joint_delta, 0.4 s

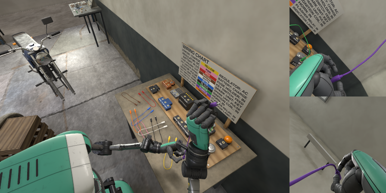R joints 104 48 -67 100 -72 -31 110, 589 -103 628, 87 19 45, -49 42 77, 1, tips 19 34 107, 18 56 108, 7 45 63, -10 43 56, -22 42 51. L joints 31 12 -33 112 28 -27 91, 552 -90 219, 17 -98 8, -98 -17 0, 14, tips 18 -26 106, 18 -67 108, 7 -44 68, -10 -41 59, -22 -40 54. Torso joints 205. Base. Camera 294 -289 984, 26 64 -72, 89 -45 -8

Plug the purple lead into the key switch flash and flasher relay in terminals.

R500500500500500500500499t501518490i505482487m500500500r500500500l501500500 L499502500501502500500501t500501500i500499500m500500505r500500505l500501504 B500500500
